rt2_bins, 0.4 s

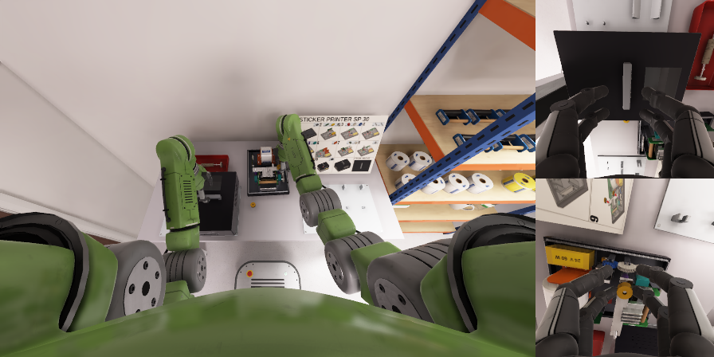R 581 -73 115, 0 0 -100, -97 -25 0, 32, tips 18 -24 147, 18 24 147, -18 17 148, -18 -18 148. L 409 253 187, 0 0 -100, 100 0 0, 46, tips 18 31 147, 18 -31 147, -18 -31 146, -18 31 147. Base. Head 0 60. Camera 100 1 827, 50 0 -87, 0 -100 0

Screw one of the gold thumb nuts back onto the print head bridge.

0 125 128 128 128 128 71 191 128 128 128 128 128 128 128 128 128 128 128 128 128 128 128 128 128 128 161 128 128 128 128 128 128 128 128 128 128 128 128 128 128 128 128 128
